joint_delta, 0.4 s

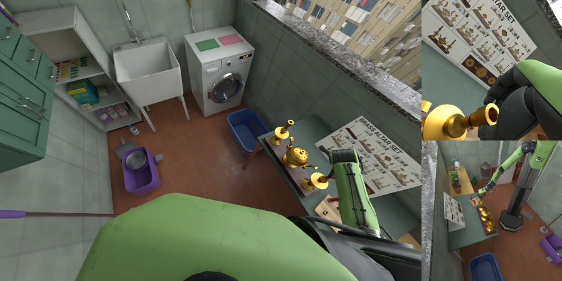R joints 2 41 83 -81 60, 398 -550 301, -24 -13 -96, 41 -91 2, 28, tips 15 26 124, 24 69 125, 6 68 125, -10 40 66. Torso joints 941. Base. Camera 113 11 978, 47 9 -88, 18 -98 0

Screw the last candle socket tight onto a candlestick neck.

R541487459429667481t504542480i497478492m499478490r500500497 B500500500
